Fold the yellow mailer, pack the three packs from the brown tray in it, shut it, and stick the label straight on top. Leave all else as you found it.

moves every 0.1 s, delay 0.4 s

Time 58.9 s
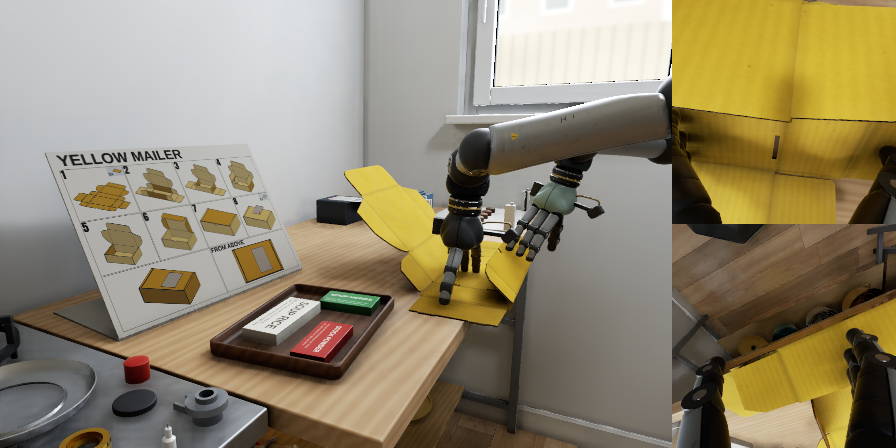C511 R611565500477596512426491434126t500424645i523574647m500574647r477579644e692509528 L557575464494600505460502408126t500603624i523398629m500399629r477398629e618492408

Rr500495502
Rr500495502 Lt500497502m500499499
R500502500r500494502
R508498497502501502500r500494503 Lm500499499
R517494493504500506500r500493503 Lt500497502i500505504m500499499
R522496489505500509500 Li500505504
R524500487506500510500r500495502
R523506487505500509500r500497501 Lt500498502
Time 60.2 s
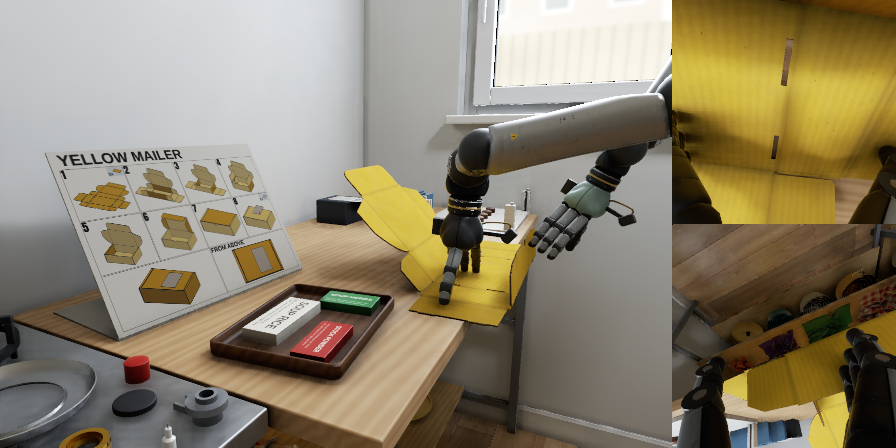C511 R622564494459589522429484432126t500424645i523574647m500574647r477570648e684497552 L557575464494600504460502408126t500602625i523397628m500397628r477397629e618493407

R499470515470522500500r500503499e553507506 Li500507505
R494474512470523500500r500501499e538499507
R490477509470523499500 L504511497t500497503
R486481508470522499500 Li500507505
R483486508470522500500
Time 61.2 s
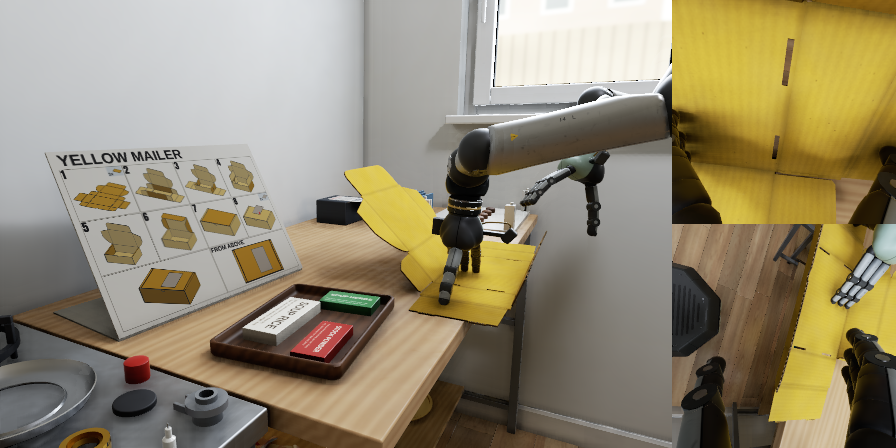C511 R621546501455585473411460524126t500425645i523574647m500574647r477574647e715492566 L557575464494600505460502409126t500603624i523397628m500398628r477398629e618493408

R472508520471521501500 Lt500496503
R478522517478516505500
R484534513487509510500 Lt500496504
R488540510493504513500
R488540509496503514500
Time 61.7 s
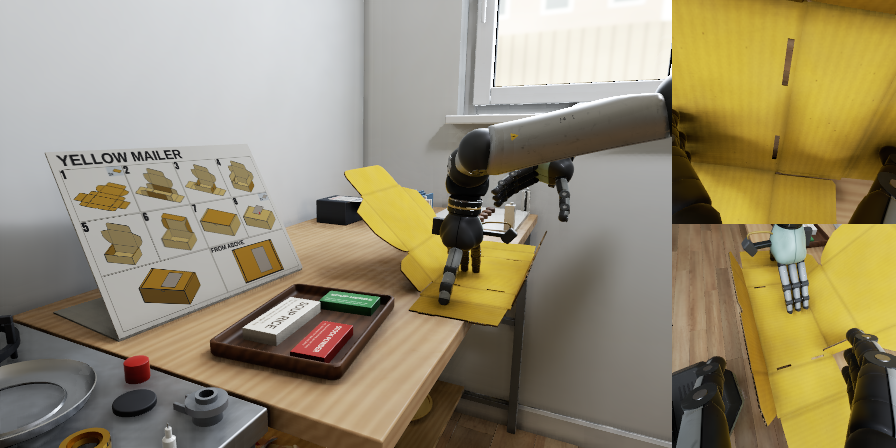C511 R605544509438563453433490574126t500425645i523574647m500574647r477574646e722495561 L557575464494600505460502409126t500603624i523397628m500398629r477398629e618492408

R486530507499502512500
R485521507500500508500 Li500508506
R478511511500500504500
R472503513500500501500
R470501514500499500500 Lt500495504
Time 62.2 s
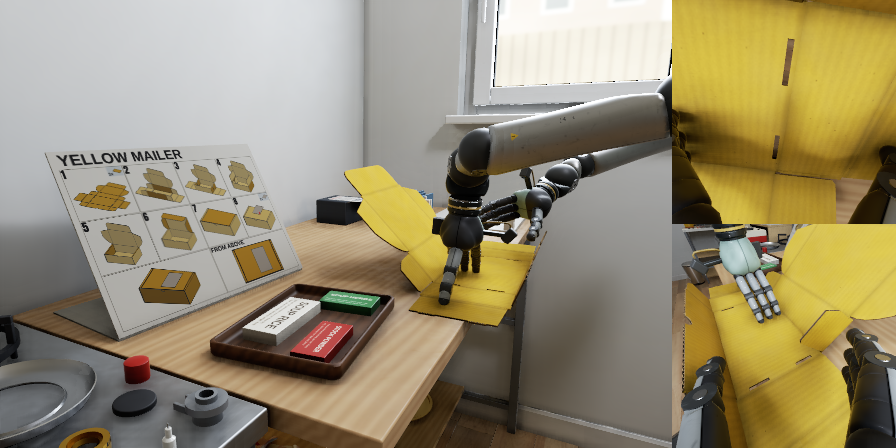C511 R596562516422539451445494583126t500425645i523574647m500574647r477574646e720503550 L557575464494600505460502409126t500603625i523397628m500398629r477398629e618492408

R469501514
R469500515 Lt500495503
R469500515501499499500
R473500511500497500500
R476500506500495501500
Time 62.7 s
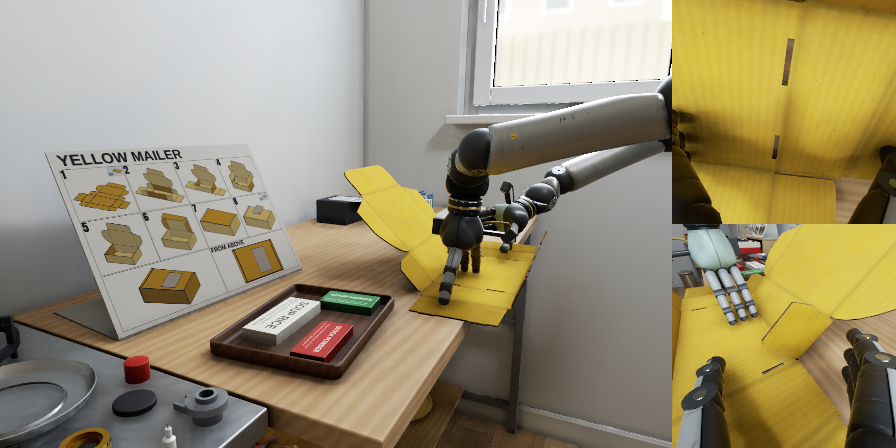C511 R583566523420534450445491583126t500425645i523574647m500574647r477574646e703503550 L557575464494600505460502409126t500603625i523397628m500398628r477398629e618492408

R483500496499491501500e456481504
R487499486499486502500e448476501
R491499482499484502500 Li500509507
R494500479498485501500t500502501
R496497485499488501500t500503501
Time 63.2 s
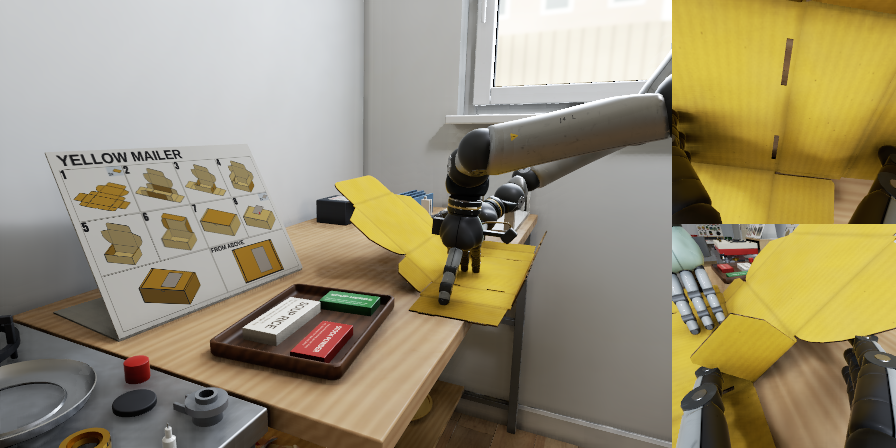C511 R569567529423533445440491579126t500423644i523574646m500574647r477574646e682496552 L556575464494600504460502408126t500602625i523397628m500397628r477398629e618492407

R496495493501493500500i500498501 Lt500497503i500510507
hold
hold
Li500510507
R500497496501500500500i500498500m500499500r500498500 Lt500496504
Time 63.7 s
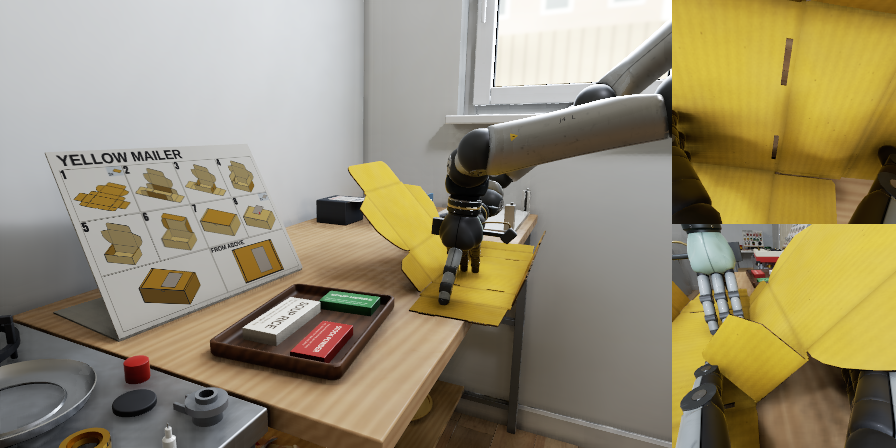C511 R566567522437529428423491563126t500424645i523575646m500574647r477574646e657485545 L556575464494600504460502408126t500602625i523396628m500397628r477397628e619493407

R505498492502501501500t500501500i500495500m500495500r500495500e511506506
R512499488503501502500i500492500m500492500r500492500e526515510
R517499487503501503500i500490500m500490500r500490500
R518499490504501503500t500501500i500497500m500497500r500501500 Lt500495504
R518499491504502503500t500516504i500495501m500496501r500495501
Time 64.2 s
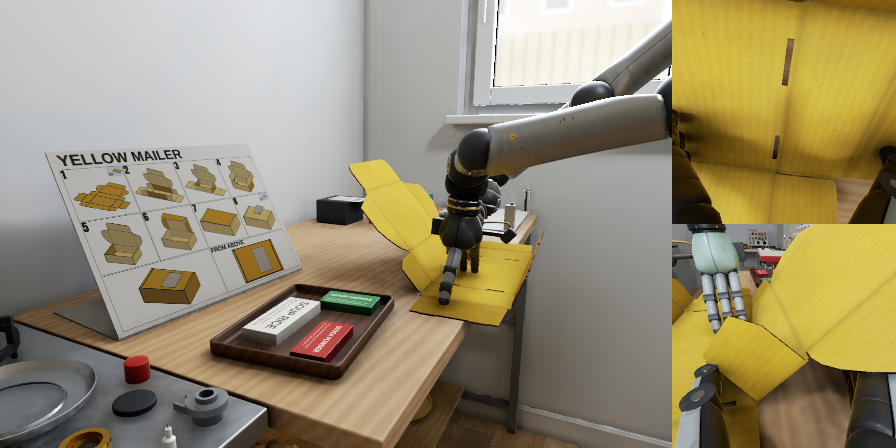C511 R566567521437529428423490563126t500424645i523572647m500573647r477572647e660486546 L556575464494600505461502408126t500603624i523398628m500398629r477398629e619493407

R517500491503502504500t500532505i500488503m500489503r500487503
R517500491503502504500t500543503i500480503m500481503r500478503
R516500490503502504500t500536499i500482501m500482501r500482501
R517500489503502504500t500525497i500486500m500486500r500487500
R516500490503502503500t500513495i500490498m500491498r500491498
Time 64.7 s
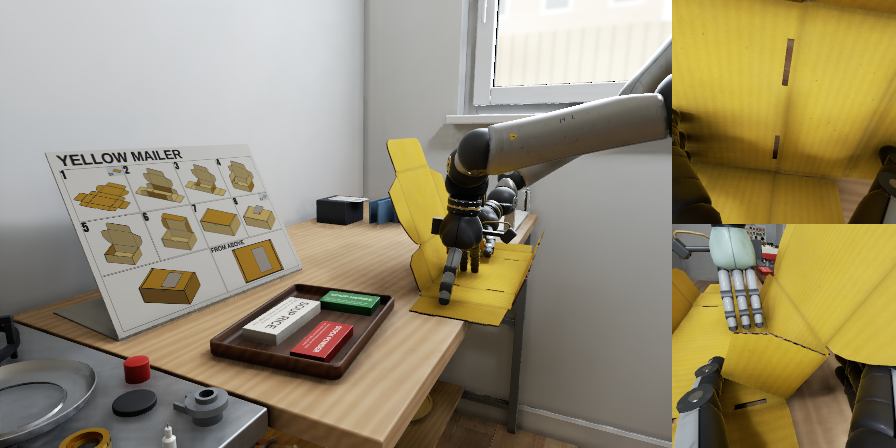C511 R575566516434530431425482564113t500432647i523563647m500563648r477564647e682498549 L556575464494600505461502408126t500603625i523398628m500398629r477398629e618492408

R510499493502501502500t500470496i500516497m500515497r500516497
R497500500500500500500t500463496i500518497m500519497r500518498
R494499502t500465496i500518497m500519497
Rt500485498i500511498m500507499
Rt500496499i500506498m500501500
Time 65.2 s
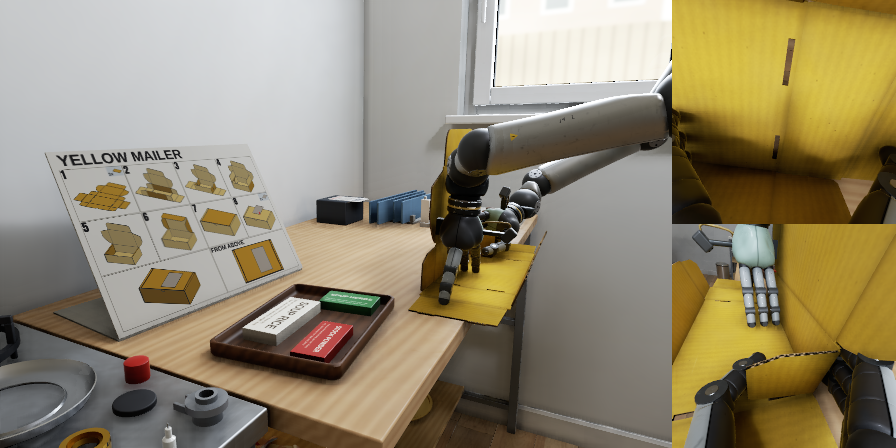C511 R583567512430529435429474566053t500472647i523547648m500543649r477541648e696503548 L557575464494600505458502409126t500603624i523398628m500398629r477398629e618492407

R500500500500500500500t500501500i500502499
Ri500499500
R503500497501500501500i500497501m500499500 Lt500495505
R506501495502500501500i500496501
Ri500495502
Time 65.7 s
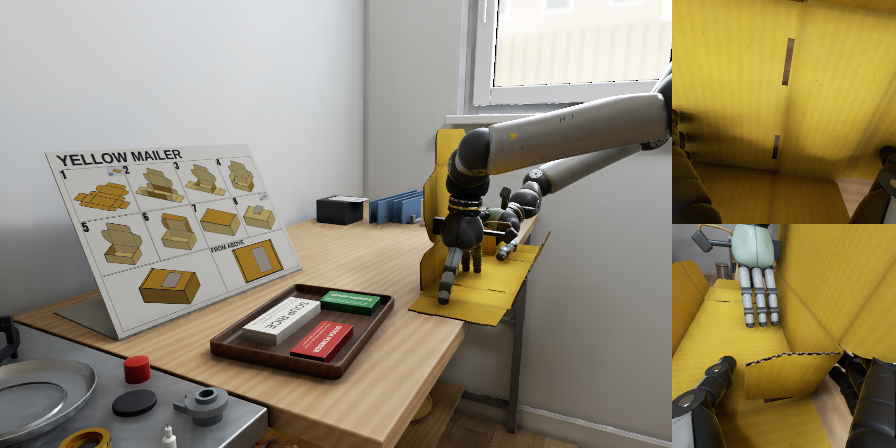C511 R582567512430529435429475565105t500438645i523567645m500561646r477559647e694502548 L557575464494600505458502409126t500603624i523398628m500398629r477398629e618492408

Ri500495501 Lm500499499
Ri500495501 Lt500495504
Ri500495501
R500501498i500496501
R500505498i500496501
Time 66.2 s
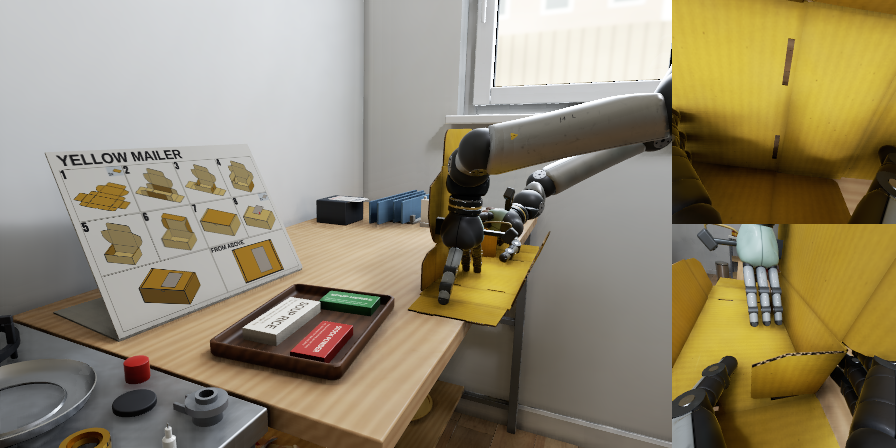C511 R584567511430529435429473565103t500439644i523564646m500560646r477559647e696503548 L557575464494600505458502409126t500603625i523398628m500398629r477398629e618492408

R500510499
R499510500 Lt500495504
R500512500i500498501
R500513500t500500501
Ri500499501
R500513500
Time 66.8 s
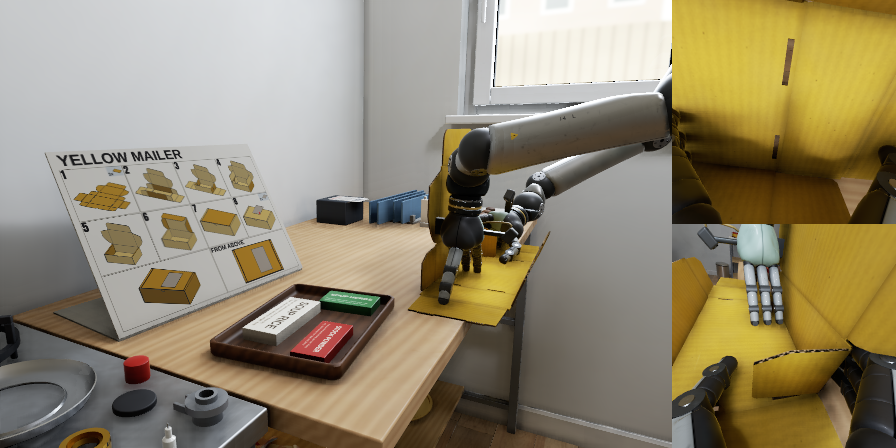C511 R584568511430528434429474565103t500439644i523559647m500560646r477559647e694502547 L557575464494600505458502409126t500602625i523398628m500398628r477398629e618492408

hold
Lt500495504
Ri500499500
Ri500500499
hold
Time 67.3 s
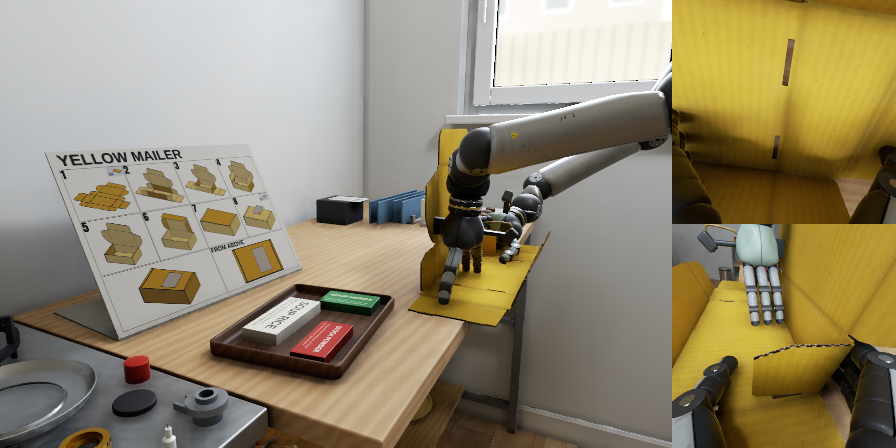C511 R583569511431528433428477565103t500439645i523559647m500560646r477559647e692502547 L557575464494600505458502409126t500602625i523398628m500398628r477398629e618492408

Lt500495504
R500513499 Le512510501
Le520515502
L503512497496499502500i500510507e522516503
Le521514503
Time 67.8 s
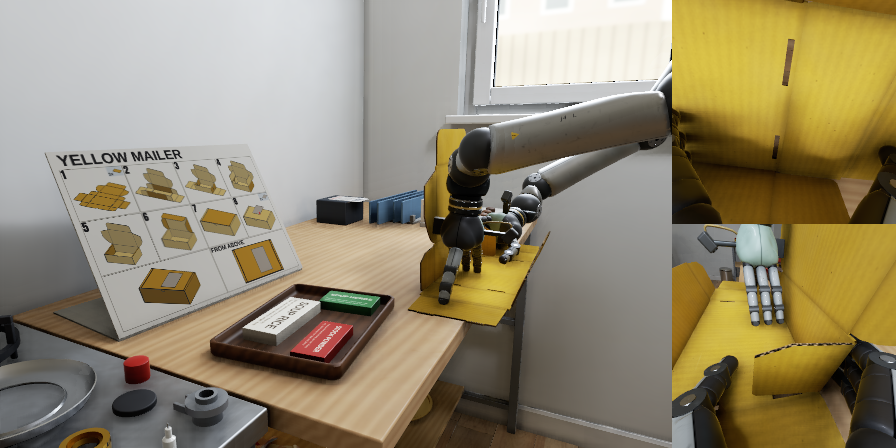C511 R583569511431528433427478565103t500439645i523559646m500560646r477559647e692502548 L557575464494600505458502409126t500603625i523398628m500398628r477398629e618492408

L503512498e520513503
R500514500t500498500 Le518511503
Ri500500501 Le517510503
Le515508502
Le513507503
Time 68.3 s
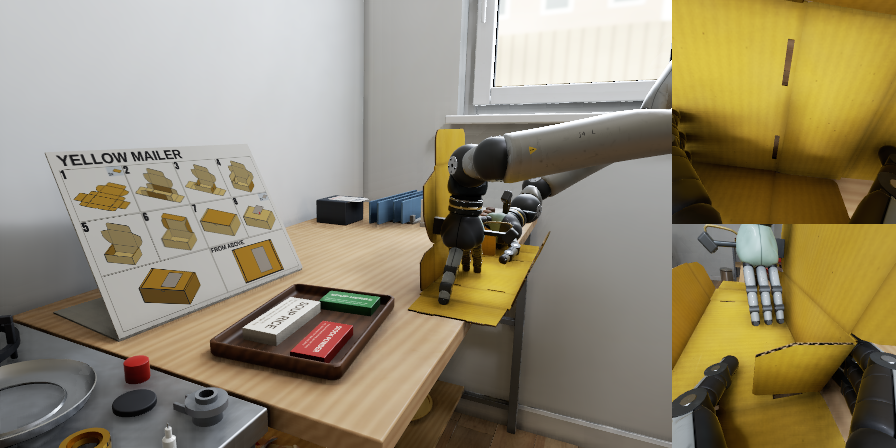C511 R583569511431528433427478565102t500440645i523559646m500560646r477559647e691502547 L557575464494600505458502409126t500602625i523398628m500398628r477398629e628498411

L502509498t500496504i500508506m500501501r500502501e511506502
L502494498t500494506i500508505m500506504r500506504e510506500
L503476497t500492508i500510506m500510506r500509505
Ri500498500 L509459493499495503500t500490509i500511507m500512508r500511507
R502513499t500499501 L517452486501491502500t500489509i500510507m500512508r500511508
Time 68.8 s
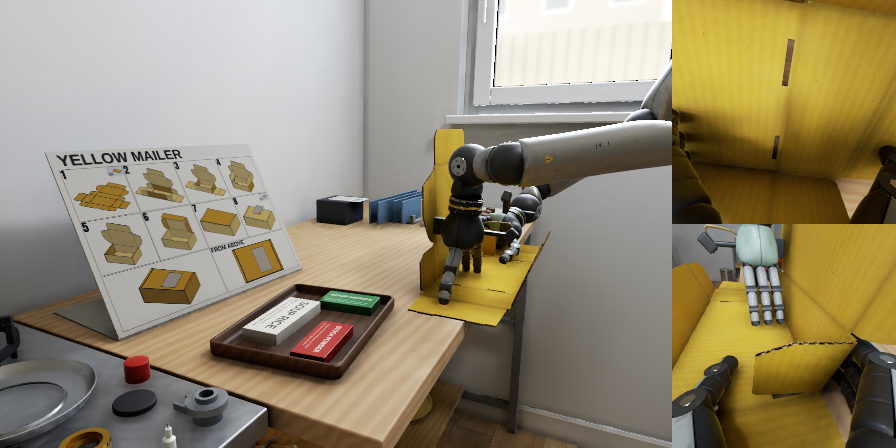C511 R583569511431527433427478565103t500439645i523560647m500560646r477559647e691502547 L557575464494600505458502409126t500602625i523398629m500398628r477398629e635502415

Rt500500501 L523451481502489501500t500488509i500511508m500511508r500511508
L523454480503489501500t500487508i500511507m500510506r500511507
L526473473502489500500t500487508i500512507m500510506r500511506
L530494464501488499500t500493504i500506504m500506504r500507504
L531504457501488498500t500496502i500505503m500505503r500505503
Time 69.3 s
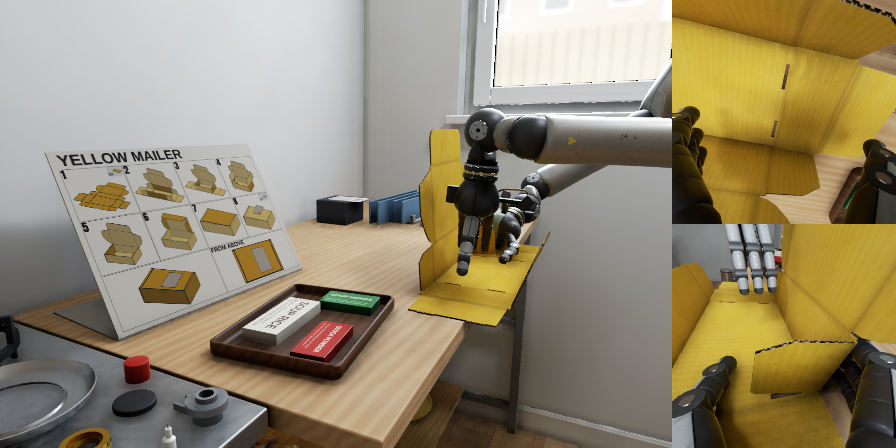C511 R583569511431528433427479565104t500438645i523560647m500560646r477559647e692502548 L564554458491600504469501405126t500590636i523413639m500413639r477413639e647508412

L529505456501490499500t500497502i500504502m500505503r500504503
L528507455500490499500
L527509455500490499500t500497502i500502501
Rt500500501 L525514455501491499500t500490503i500506502m500507502r500507502
L522520457501491499500t500499500i500501500m500501500r500501500
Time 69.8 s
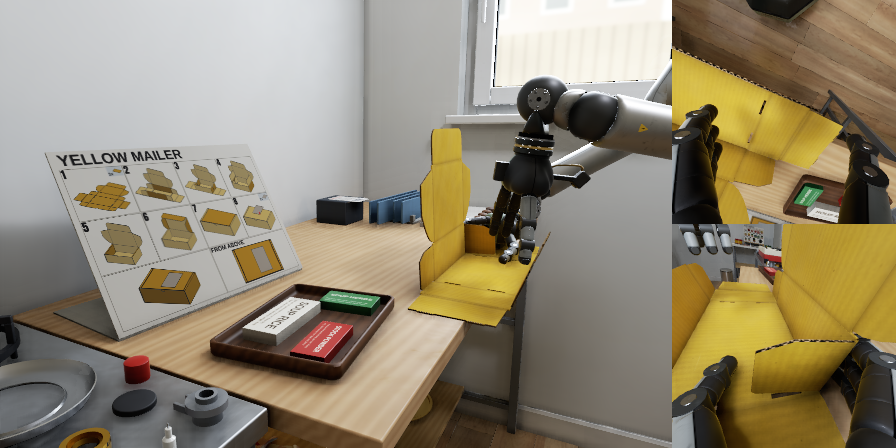C511 R583569511431528433427479565104t500438645i523560647m500560646r477559647e691502548 L580548439490599506489505401126t500579643i523424646m500423645r477423646e666513405

Rt500501500 L516528466500492499500t500501500i500499500
L508535477500494499500t500503499
L495537492
Rt500499500 L481533508500499500500
Ri500498500 L474517512499499500500
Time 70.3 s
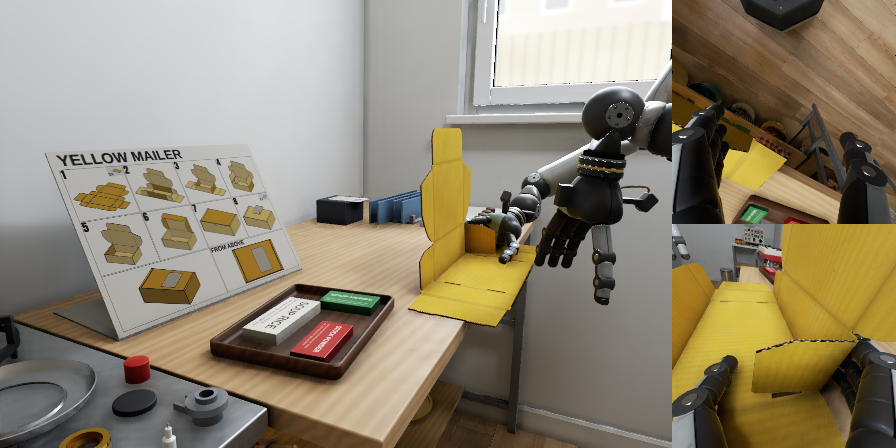C511 R583569511431528433427478565103t500439646i523560647m500560646r477559647e691502548 L592557417490599506506506400126t500575645i523428647m500428647r477427647e685513401

L473498511
L472490511500497500500
L473491514501494500500
L477492519501492500500
L483493524501490500500
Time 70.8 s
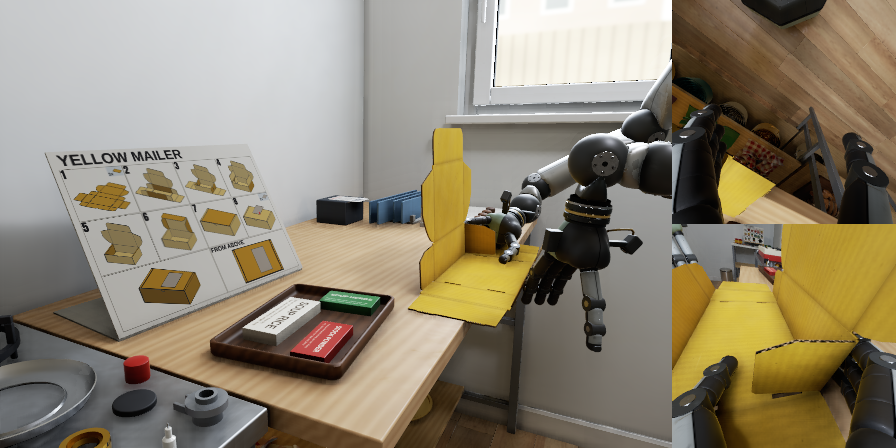C511 R583569511431528433427479565103t500439645i523559646m500560646r477559647e692502548 L584569419491599505510506401126t500576645i523426647m500427647r477427647e677513399

L491494527501490499500r500498499
L498494529500491498500m500499500
L503494530499497497500i500496498r500499500
L508496528498505495500i500495498
L506497522497514495500i500495497
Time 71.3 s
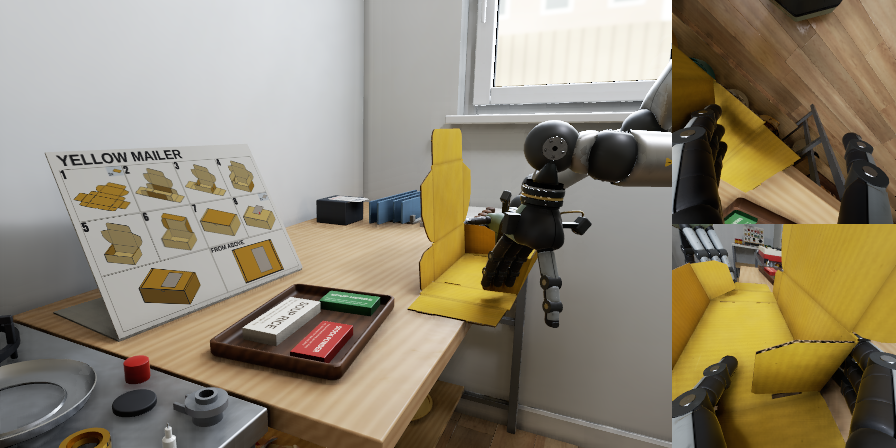C511 R583569511431528433427479565103t500439645i523559646m500560646r477559647e691502548 L574564430491600505525507403126t500576645i523430648m500427647r477426647e665513401

L502500514497521496500r500501500
L501502509498524497500i500496498
L503504507500523498500
Ri500500501 L502503504500516499500
Rt500500501 L501501501500506500500i500499500
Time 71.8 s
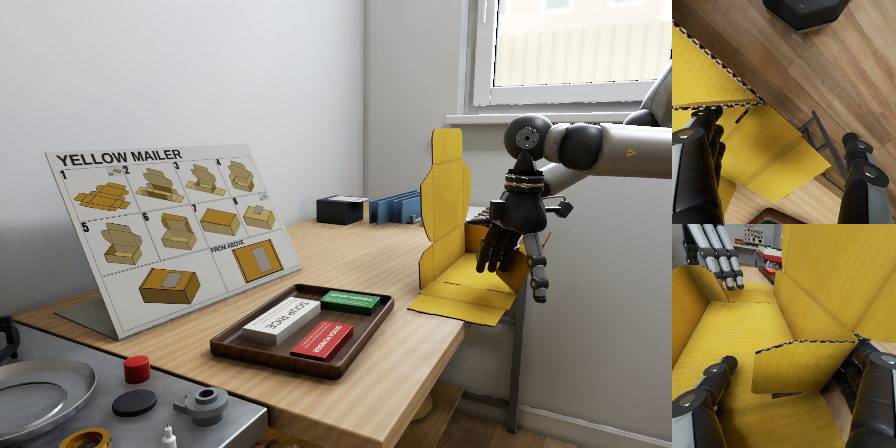C511 R583569511431528433427479565103t500439645i523559646m500560646r477559647e692502548 L576562443498600500510501401126t500575645i523426646m500426647r477426647e658512404

hold
hold
Ri500498500 Li500501501
hold
Li500501501
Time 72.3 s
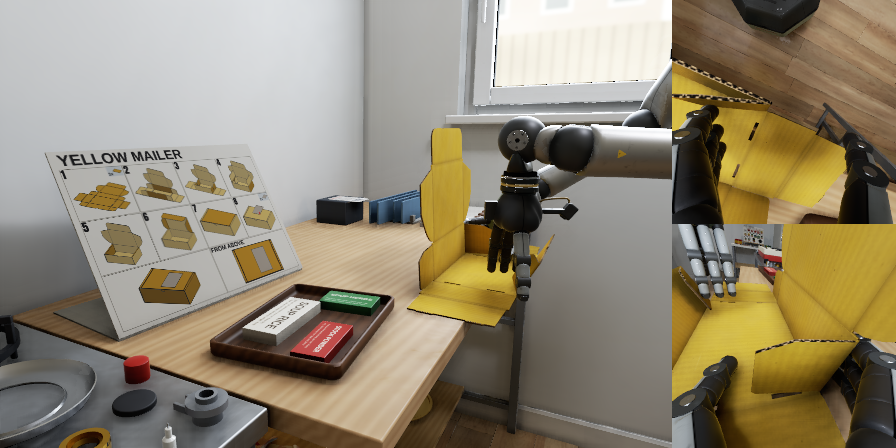C511 R583569511431528433427479565103t500439645i523560647m500560646r477559647e691502548 L577563445500600500487500401126t500576645i523424646m500426647r477426647e657511406

Li500501500
Li500502500
hold
hold
Li500501501
Rt500501500 L499501499
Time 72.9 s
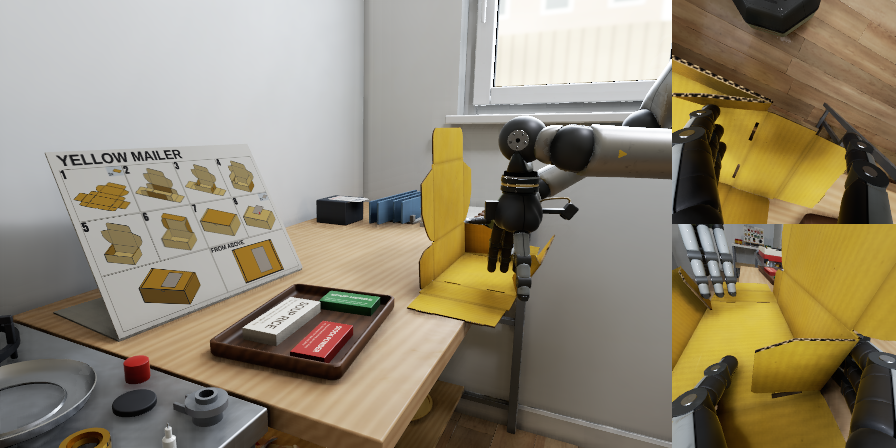C511 R583569511431528433427479565103t500439645i523559647m500560646r477559647e691502548 L577563445500600500487500401126t500576645i523425646m500426647r477426647e658511406

hold
L499501499
L499501499i500501500
hold
Rt500500501
